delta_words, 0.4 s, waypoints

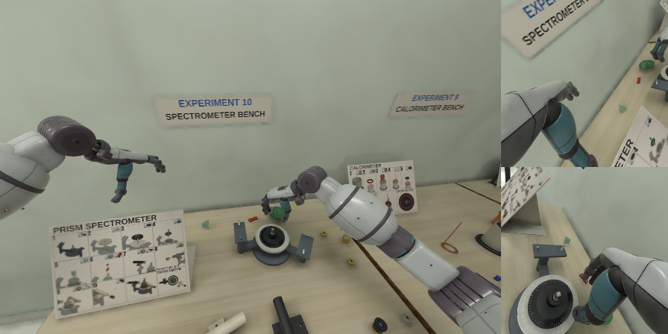R 110 543 550, -2 100 0, -80 -1 60, 61, tips 22 17 153, 30 98 155, 5 99 155. L -392 351 501, 0 100 1, -29 1 -96, 119, tips 22 38 135, 30 -153 136, 5 -155 138. Base. Head -3 29. Camera 1558, 0 48 88, 100 0 0

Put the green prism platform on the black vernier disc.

R right 26 down 7 away 96 cw 1 tipright 1 open 32t500482500i499518500m500517500 L away 1 tipaway 0t500500500m500500500 B500500500
